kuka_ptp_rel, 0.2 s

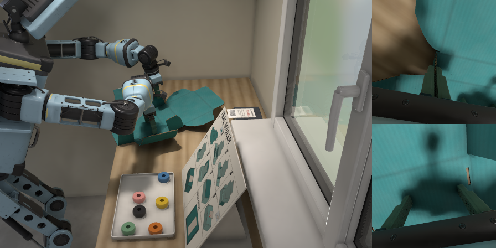R joints 97 16 -85 84 65 -85 68, 542 -39 16, 14 0 -99, 1 -100 0, 90. L joints 102 19 -79 69 69 -86 49, 633 120 71, 16 0 -99, 1 -100 0, 3. Torso joints 424. Base. Camera 152 -1449 876, 32 80 -51, 93 -38 -2

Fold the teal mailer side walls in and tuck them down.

R: PTP_REL {A1 0.31, A2 0.06, A3 -0.29, A4 0.05, A5 0.28, A6 0.18, A7 0.08}
L: PTP_REL {A1 0.27, A2 3.62, A3 -1.10, A4 8.95, A5 0.69, A6 -0.83, A7 5.45}
L: GRIP(4.5)
